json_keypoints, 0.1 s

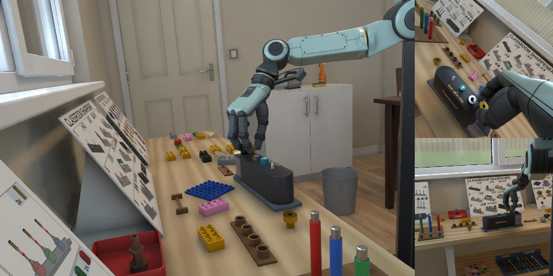R 483 -165 112, 0 1 -100, 100 10 0, 16, tips 20 39 148, 31 73 149, 8 77 149, -13 52 67. Base. Camera 955 541 325, -43 -88 -21, -89 45 -9
{"arm": {"points": [483.6, -166.5, 231.6, 465.0, -167.3, 111.7, 501.1, -163.7, 111.5], "thumb": [20.5, 39.5, 147.5], "index": [31.1, 72.7, 149.5], "middle": [8.2, 76.9, 149.4], "ring": [-13.4, 51.9, 67.2]}, "base": [0.0, 0.0, 0.000]}

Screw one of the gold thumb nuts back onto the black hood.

{"arm": {"points": [484.8, -167.3, 231.5, 474.2, -165.8, 111.5, 495.2, -168.5, 111.5], "thumb": [21.9, 70.7, 134.5], "index": [27.9, 56.6, 143.5], "middle": [7.0, 60.9, 142.3], "ring": [-13.4, 52.0, 67.2]}, "base": [0.0, 0.0, -0.001]}
